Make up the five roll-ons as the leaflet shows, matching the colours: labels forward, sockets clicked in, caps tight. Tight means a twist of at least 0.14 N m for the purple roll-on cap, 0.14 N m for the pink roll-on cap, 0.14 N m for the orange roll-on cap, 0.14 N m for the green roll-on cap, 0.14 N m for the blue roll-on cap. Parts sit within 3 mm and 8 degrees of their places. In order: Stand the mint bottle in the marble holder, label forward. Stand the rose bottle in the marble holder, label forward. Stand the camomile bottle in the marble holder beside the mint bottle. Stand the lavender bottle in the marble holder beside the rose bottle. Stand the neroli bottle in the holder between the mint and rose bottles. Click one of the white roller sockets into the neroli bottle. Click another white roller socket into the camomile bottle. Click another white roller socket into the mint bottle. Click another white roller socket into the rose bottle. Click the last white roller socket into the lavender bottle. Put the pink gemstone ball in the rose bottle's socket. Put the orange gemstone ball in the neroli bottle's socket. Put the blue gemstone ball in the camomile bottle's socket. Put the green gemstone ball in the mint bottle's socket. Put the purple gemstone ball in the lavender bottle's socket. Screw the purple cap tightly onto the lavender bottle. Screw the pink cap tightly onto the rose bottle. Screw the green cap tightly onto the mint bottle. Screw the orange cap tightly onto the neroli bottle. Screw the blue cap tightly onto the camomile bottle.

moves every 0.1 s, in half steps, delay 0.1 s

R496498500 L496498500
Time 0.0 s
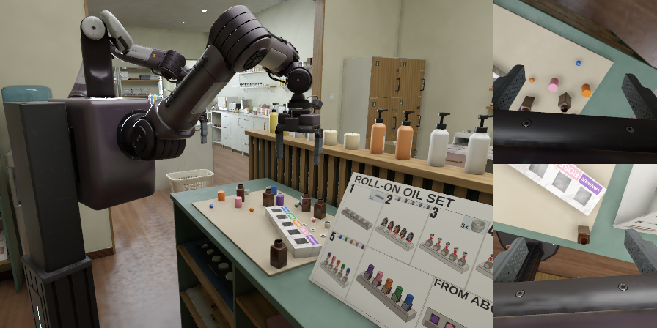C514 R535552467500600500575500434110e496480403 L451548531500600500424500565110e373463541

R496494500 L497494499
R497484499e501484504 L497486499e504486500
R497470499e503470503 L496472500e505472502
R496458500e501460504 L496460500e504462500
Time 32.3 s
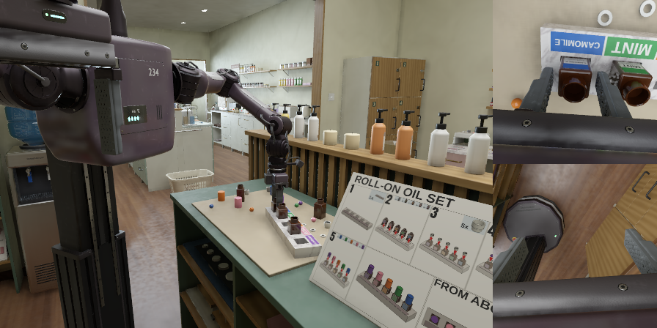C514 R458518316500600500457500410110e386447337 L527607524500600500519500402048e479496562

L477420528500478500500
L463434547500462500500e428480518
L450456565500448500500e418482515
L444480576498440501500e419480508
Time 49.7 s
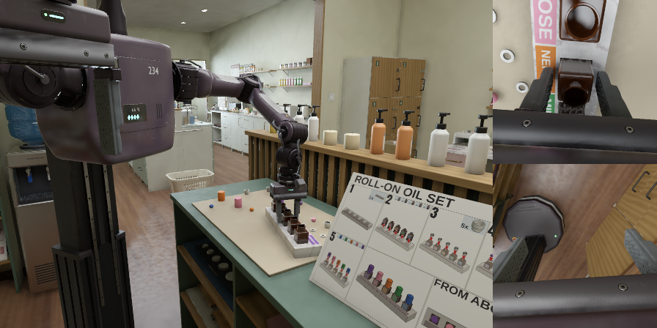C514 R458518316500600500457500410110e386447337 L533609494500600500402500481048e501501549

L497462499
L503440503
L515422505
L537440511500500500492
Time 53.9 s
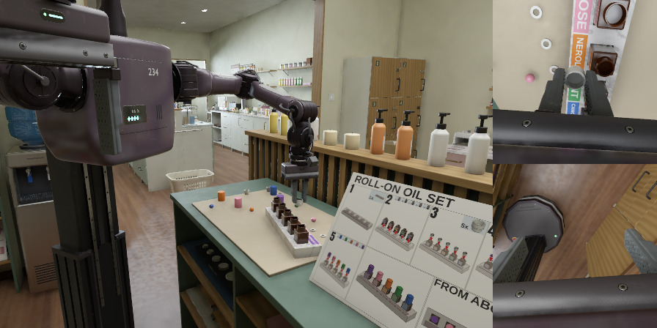C514 R458518316500600500457500410110e386447337 L540592496501600500402501481022e498498551

L471488492
L491496499500500500500
hold
hold
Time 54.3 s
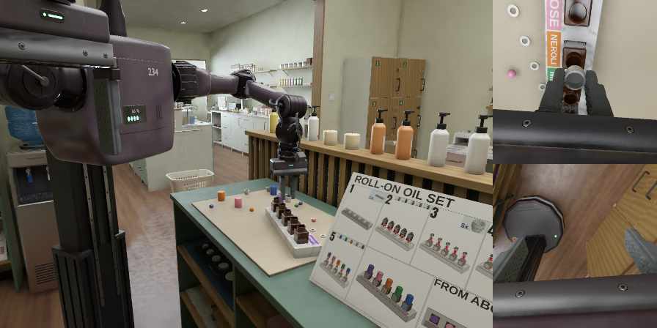C514 R458518316500600500457500410110e386447337 L533589494500600500402500481022e495498553

hold
hold
L496516501
L496532501
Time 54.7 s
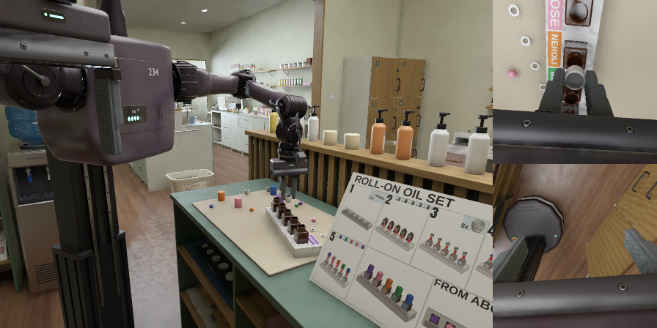C514 R458518316500600500457500410110e386447337 L533590494500600500402500481022e495498553

L498532501
L500524500
L498520501
L498516501
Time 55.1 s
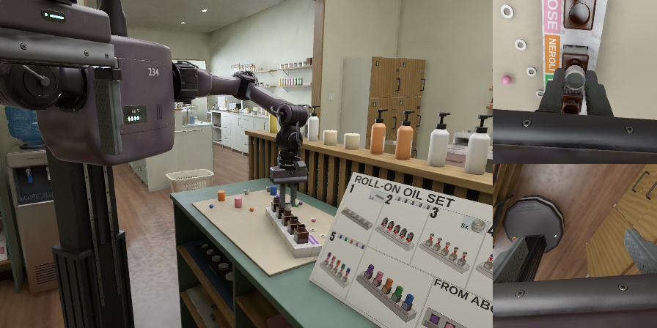C514 R458518316500600500457500410110e386447337 L533597494500600500402500481022e497499552

L496514501
L496512501
L498508501
L498508501
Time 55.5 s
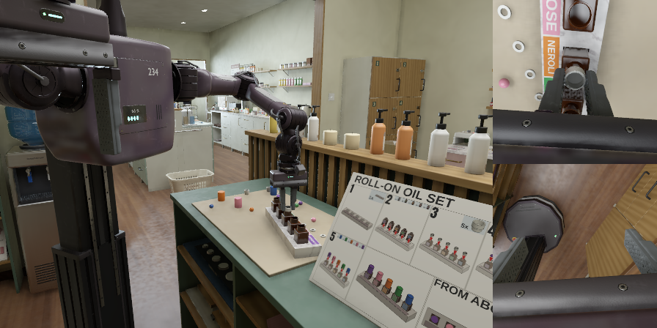C514 R458518316500600500457500410110e386447337 L533599494500600500402500481022e497499552

hold
hold
L498508501500500500518
hold
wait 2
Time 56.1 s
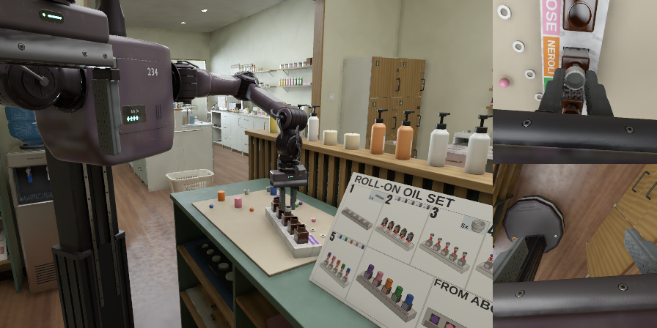C514 R458518316500600500457500410110e387447337 L533599494500600500402500481022e498499551

hold
hold
L501482502
L506456504
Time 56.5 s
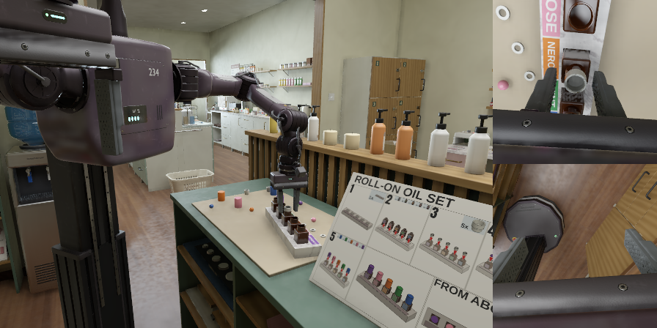C514 R458518316500600500457500410110e386447337 L533600494500600500402500481040e498499551

L529450514500496500500
L562466527500494500500
Re506500500 L587492536500494500500e529490476
L597516539500492500500
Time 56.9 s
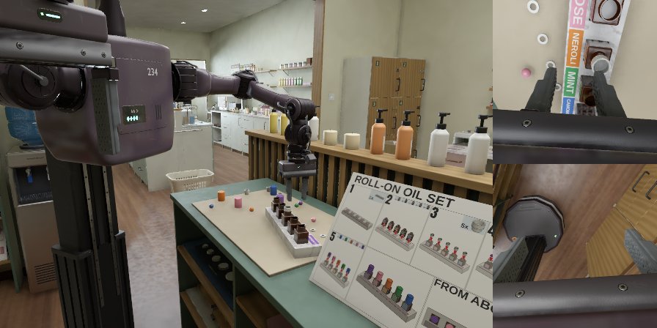C514 R457518316500600500457500410110e386447337 L541592497500600500402500479040e497498552

L600528540500492500500
L593532541500492500500
L591532539500494500500
L591534539501494497500
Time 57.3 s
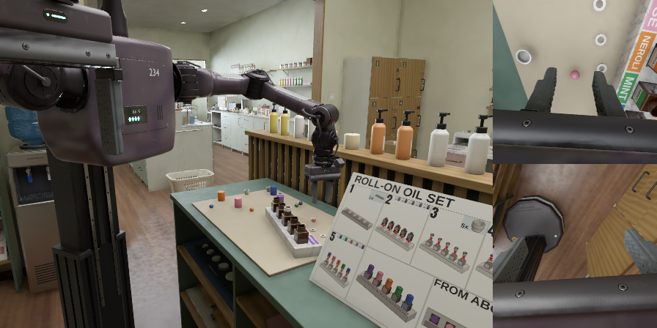C514 R458518316500600500457500410110e386447337 L566598507499600500404499472040e506498543

L577536532501494497500
L552536523
L526526511501498497500
L508512503
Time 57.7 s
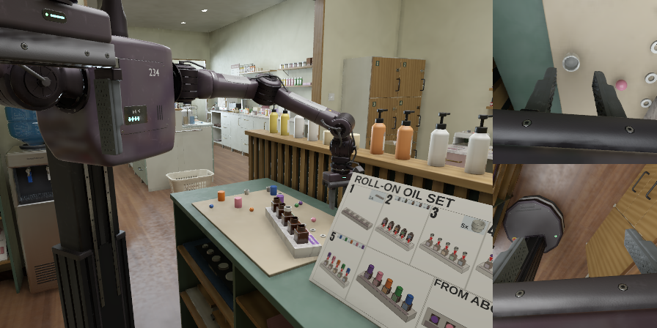C514 R458518316500600500457500410110e386447337 L581606513500600500405500469040e515502530

hold
hold
hold
L497516499
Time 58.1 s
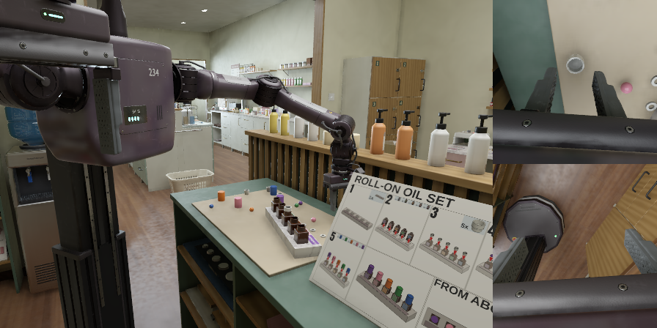C514 R458518316500600500457500410110e386447337 L581607513500600500405501469040e516503529

L496532500
L496538500
L496534501
L496522500
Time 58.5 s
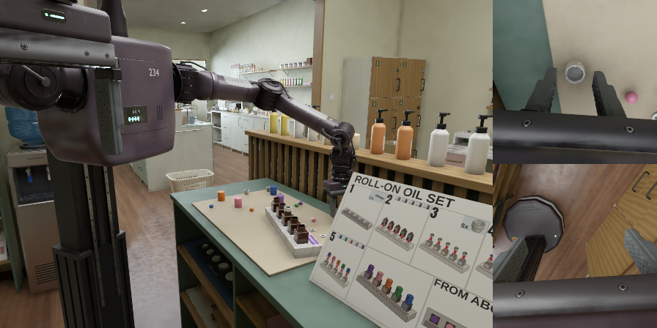C514 R458518316500600500457500410110e386447337 L581614513500600500405500469040e517506527

L496510500
hold
L498498501
L498498501500500500473
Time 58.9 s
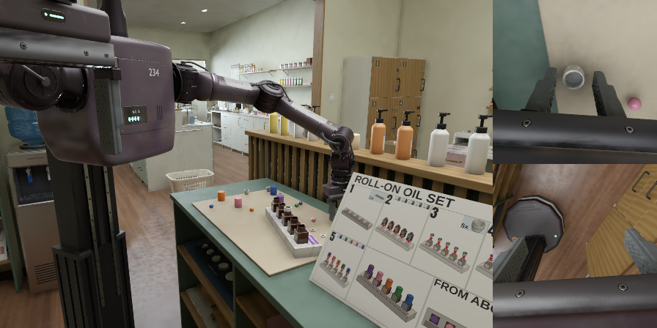C514 R458518316500600500457500410110e386447337 L581616513500600500405501469040e517508526

hold
L497498499
hold
hold
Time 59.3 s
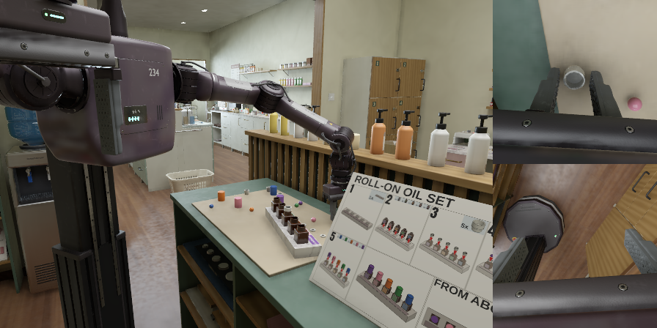C514 R458518316500600500457500410110e386447337 L581616513500600500405500469026e517508526

hold
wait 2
L496474501
L490448502
L464436508
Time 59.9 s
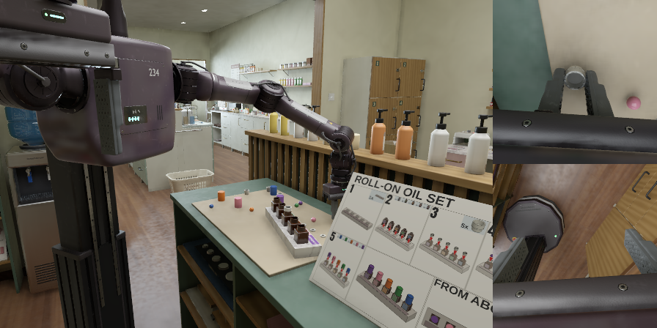C514 R458518316500600500457500410110e386447337 L581614513500600500405500469023e517507527

L436438512
L417450518
L409464519
L406472518
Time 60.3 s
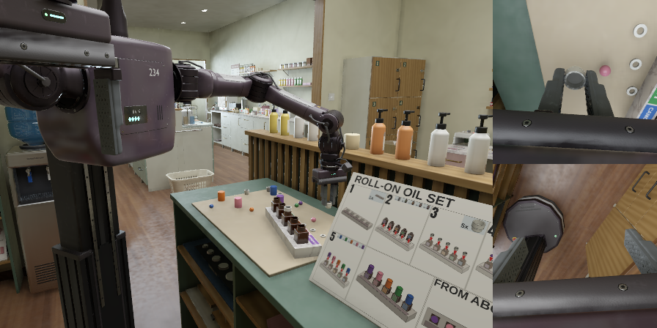C514 R458518316500600500457500410110e386447337 L569602516501600500405501469023e507500542

L404474519
L406472518
L406472518
L407474520
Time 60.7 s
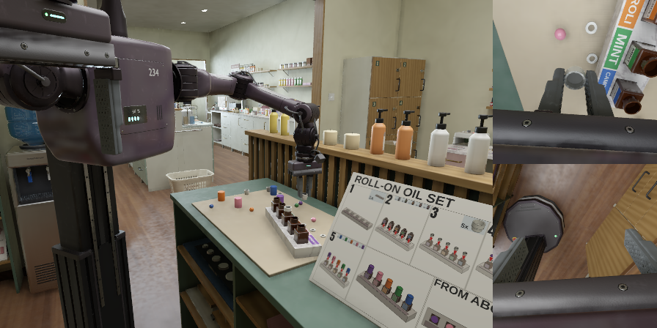C514 R458518316500600500457500410110e386447337 L549595520501600500405501469023e490498557

L410474518
L428480513e437508521
L452486508e460504514
L475492503e484500504
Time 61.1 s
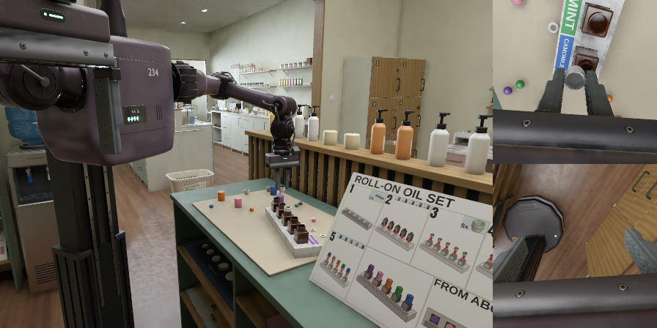C514 R458518316500600500457500410110e386447337 L530590524501600500405501469023e473499565

hold
hold
hold
L498516501
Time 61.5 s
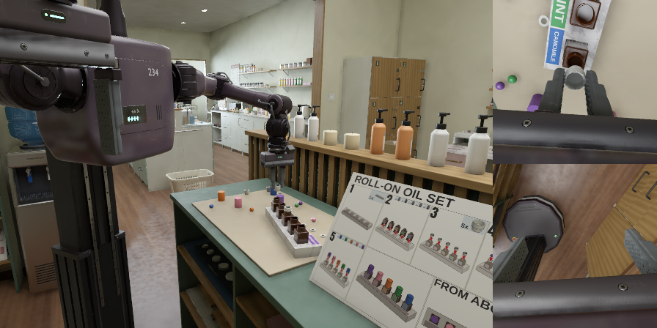C514 R458518316500600500457500410110e387447337 L527589524500600500405500469023e470499565

L496530501
L496530500
L498524501
L498520501
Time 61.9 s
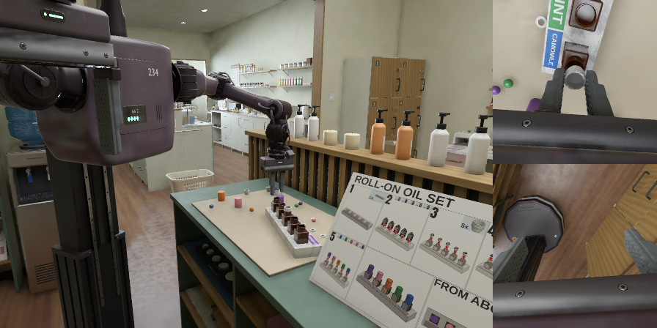C514 R458518316500600500457500410110e386447337 L527594524500600500405500469023e472499565

L497518499
L497516499
L498512501
hold
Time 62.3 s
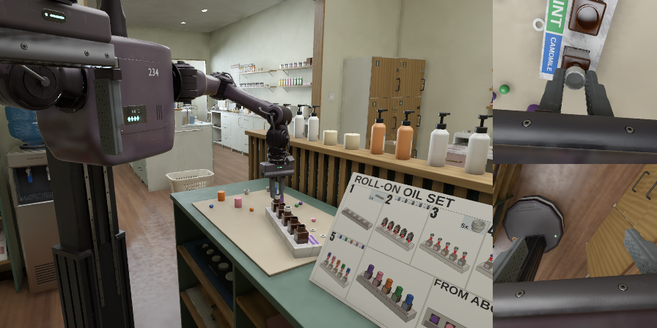C514 R458518316500600500457500410110e386447337 L527599524500600500405501469023e473499564

L498508501
hold
hold
hold
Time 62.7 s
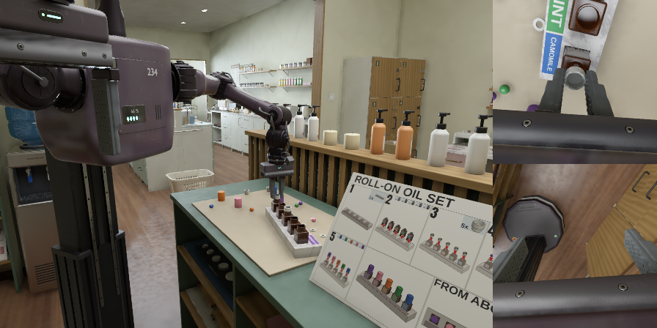C514 R458518316500600500457500410110e387447337 L527599524501600501405501469023e473499564

L498508501498498501517
hold
hold
hold
hold
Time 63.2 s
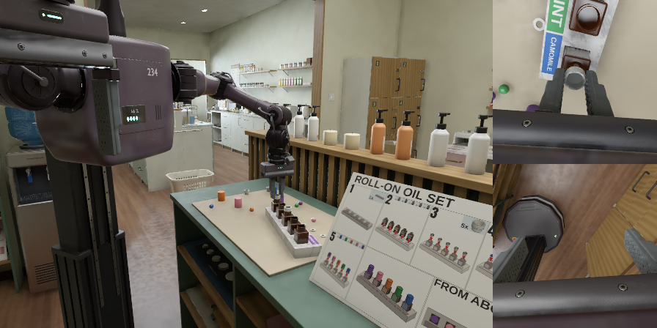C514 R458518316500600500457500410110e387447337 L527599524500600500405500468023e473499564

hold
L498494501
L496472506
L498452516500498500500
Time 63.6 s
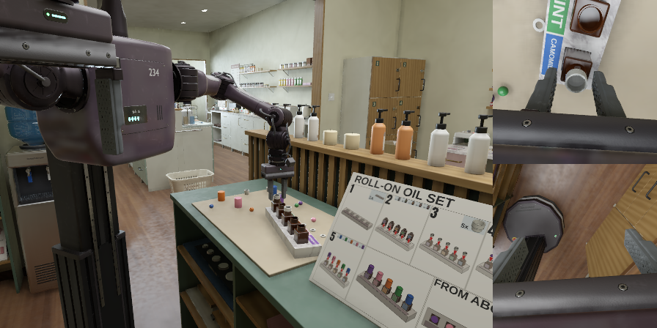C514 R458518316500600500457500410110e386447337 L527600525500600500405500468040e473499564

L503452546500490500500
L509464576500484500500
L511488593500482500500
L513510598500482500500
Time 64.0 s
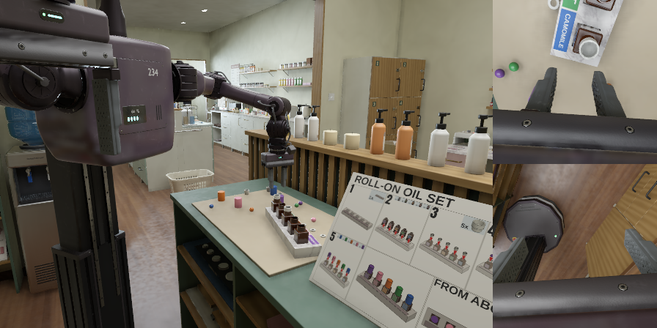C514 R458518316500600500457500410110e386447337 L528590534500600500408500462040e466498566

L513522598500482500500
L511528594500482500500
L511530594502482499500
L511532593502482499500
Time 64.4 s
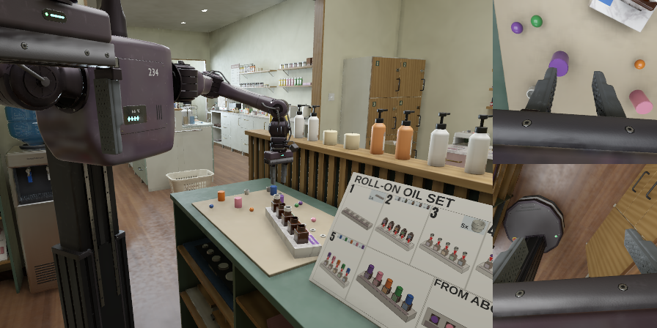C514 R458518316500600500457500410110e387447337 L532595556500600499414499449040e464497567

L510534591502482499500e529506493
L510536584502482499500e532512489
L508532564500486500500
L503526540500492500500
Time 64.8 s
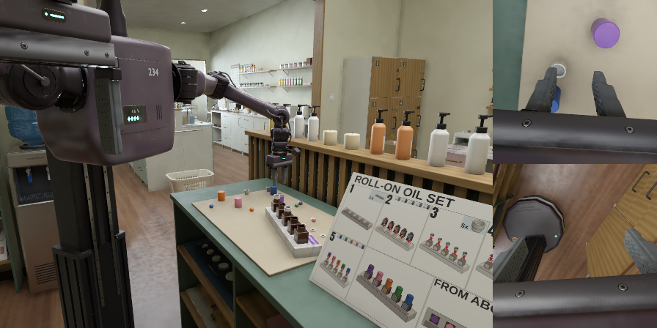C514 R458518316500600500457500410110e387447337 L535603576500600500422500437040e470498565

L498514518
hold
L497498499
hold
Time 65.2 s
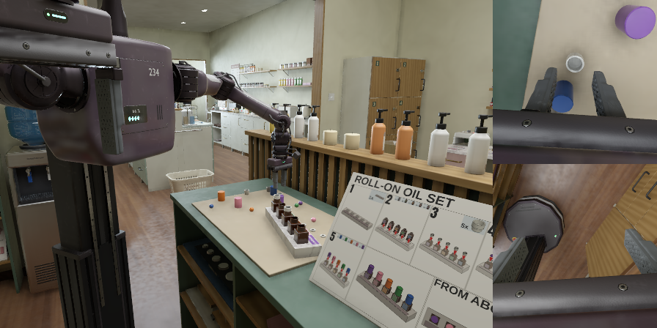C514 R458518316500600500457500410110e386447337 L535607582499600499424499435040e474498564

L498500501
L499514498
L499530496
L499536496
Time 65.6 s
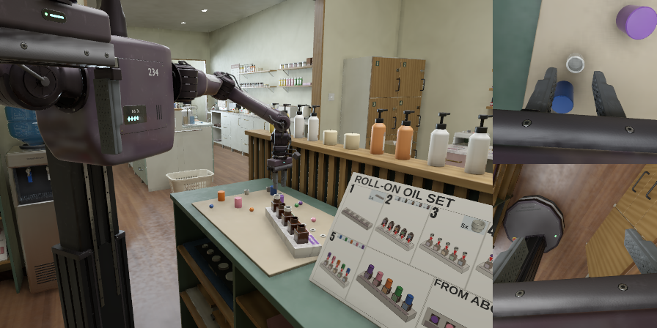C514 R458518316500600500457500410110e387447337 L536608582500600500424500435040e475498564

L499534498
L499522498501500497500
L497510497
hold
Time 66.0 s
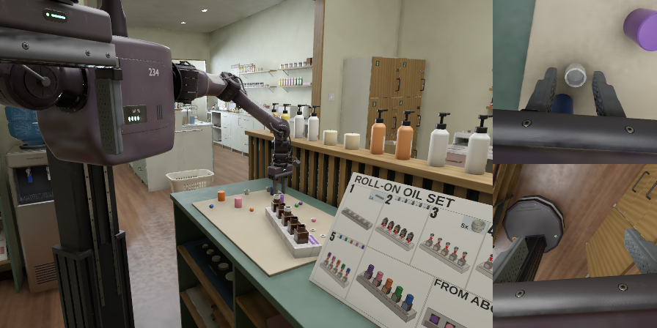C514 R458518316500600500457500410110e386447337 L536616581500600500424500435040e480499562

hold
hold
L500498500500500500473
hold
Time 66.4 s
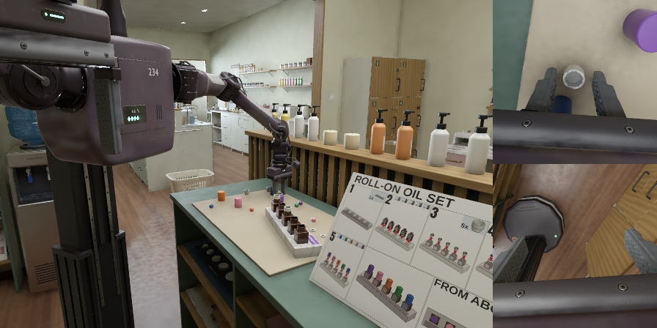C514 R458518316500600500457500410110e386447337 L536616581500600500424500435040e480499562

L497498499
hold
hold
hold
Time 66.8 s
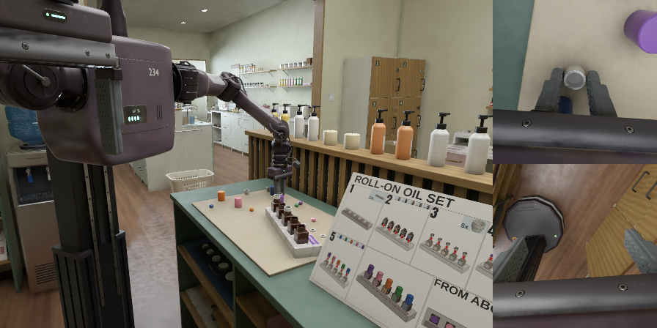C514 R458518316500600500457500410110e386447337 L536617581500600500424500435027e480499562

hold
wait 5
L497496499
hold
hold
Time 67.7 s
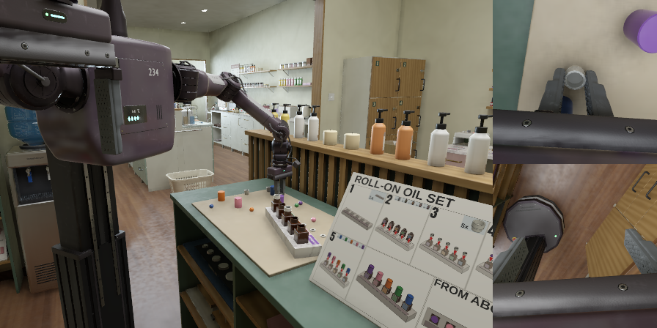C514 R458518316500600500457500410110e386447337 L536616581500600500424500435022e480499562

hold
L499474496
L497446493
L494426479
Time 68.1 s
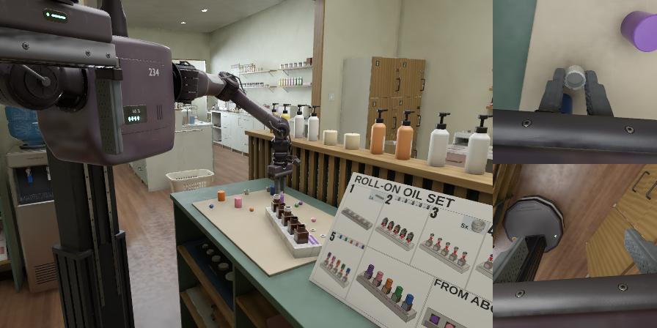C514 R458518316500600500457500410110e386447337 L536612581500600500424500435022e478499563

L493418462
L492424443
L492438426
L493454412
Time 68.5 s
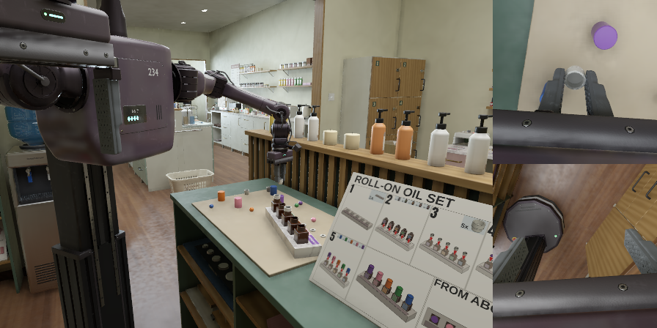C514 R458518316500600500457500410110e386447337 L535596571501600500424501435022e468497566

L491468407
L490480403
L489486401
L491488400
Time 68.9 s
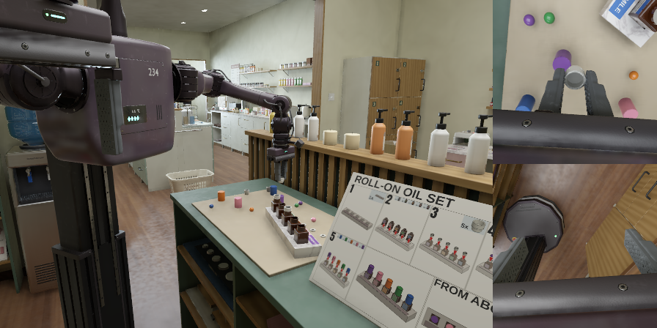C514 R458518316500600500457500410110e387447337 L533590550500600501424501435022e465496566

L489490401e530508495
L490490403e533510491
L492490402
L490494405
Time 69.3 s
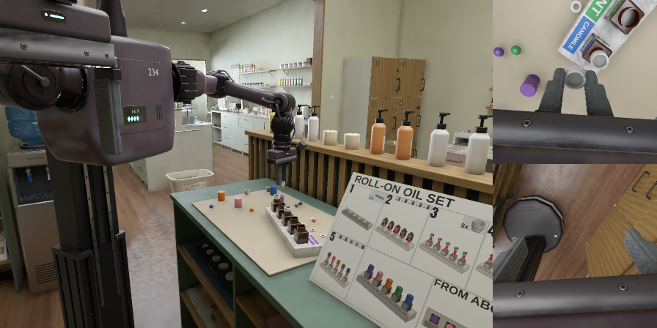C514 R458518316500600500457500410110e387447337 L532588531500600500424501435022e471497565

L492498409
L492506430
L492512454
L496508478
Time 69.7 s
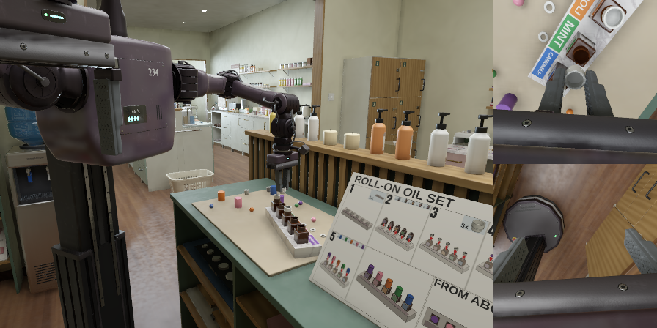C514 R458518316500600500457500410110e386447337 L530588511500600501424500435022e481498562

hold
hold
hold
hold
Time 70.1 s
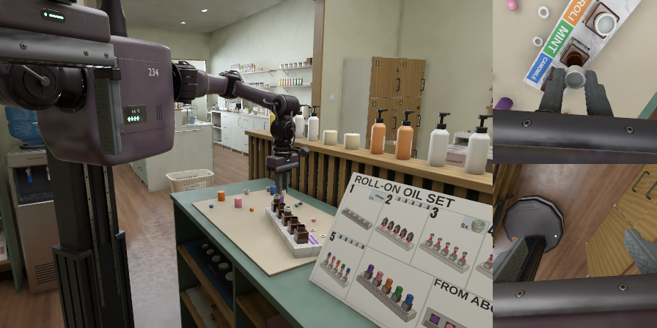C514 R458518316500600500457500410110e386447337 L530589509500600500424500435022e483498561

hold
hold
L500500500
hold
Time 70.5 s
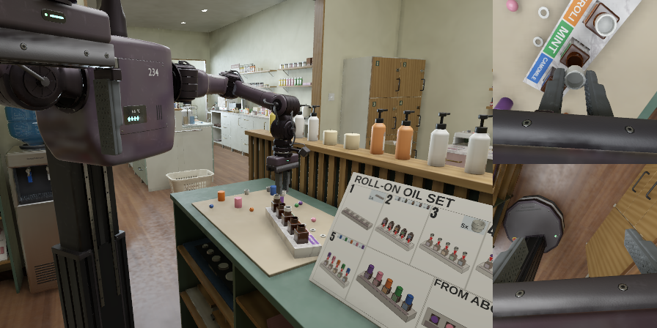C514 R458518316500600500457500410110e386447337 L530589509500600500424500435022e483498561

hold
hold
L496520501
L497538503
L499538503
